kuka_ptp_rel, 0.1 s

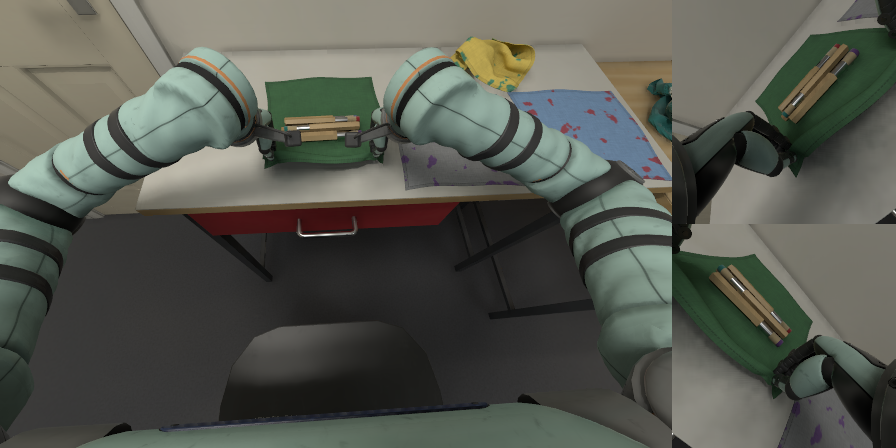R joints 67 44 -42 124 92 -134 120, 497 -104 878, -7 0 -100, 100 1 -7, 0, tips 14 38 102, 18 47 105, 4 43 104. L joints 69 43 -43 123 93 -134 122, 496 94 882, -7 -1 -100, -100 0 7, 0, tips 14 -36 102, 17 -47 105, 5 -42 103. Torso joints 156. Base. Head -3 52. Camera 190 -4 1243, 41 -4 -91, -6 -100 1

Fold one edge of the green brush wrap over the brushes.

R: PTP_REL {A1 1.21, A2 0.04, A3 0.22, A4 -1.83, A5 2.49, A6 0.08, A7 -0.48}
L: PTP_REL {A1 1.14, A2 0.14, A3 0.13, A4 -1.71, A5 2.49, A6 0.03, A7 -0.48}
